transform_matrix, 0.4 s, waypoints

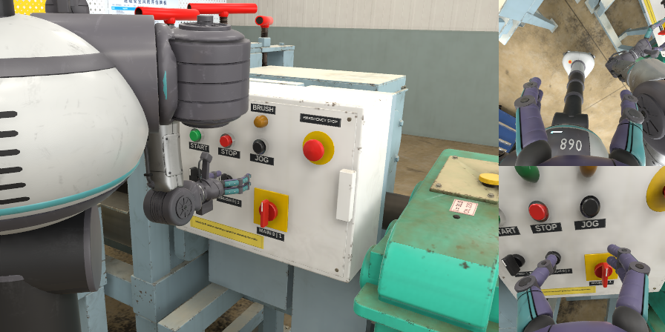R 369 -274 998, 70 -71 0, -71 -70 0, 56, tips 0 -34 96, 8 33 97, -8 33 97. L 275 -23 1220, 0 0 -100, 0 -100 0, 83, tips 0 50 96, 8 -49 97, -8 -49 97. Camera -440 -129 1280, 93 -21 -30, -21 -98 2
right matrix: 0.003 -0.712 0.702 0.369 0.001 -0.702 -0.712 -0.274 1.000 0.003 -0.002 0.998; gripper: 0.056; thumb: 0.000 -0.034 0.096; index: 0.008 0.033 0.097; middle: -0.008 0.033 0.097
left matrix: 1.000 0.002 0.001 0.275 0.002 -1.000 0.000 -0.023 0.001 0.000 -1.000 1.220; gripper: 0.083; thumb: 0.000 0.050 0.096; index: 0.008 -0.049 0.097; middle: -0.008 -0.049 0.097

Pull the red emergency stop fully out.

right matrix: 0.003 -0.713 0.701 0.283 0.002 -0.701 -0.713 -0.382 1.000 0.004 -0.001 1.063; thumb: 0.000 -0.035 0.096
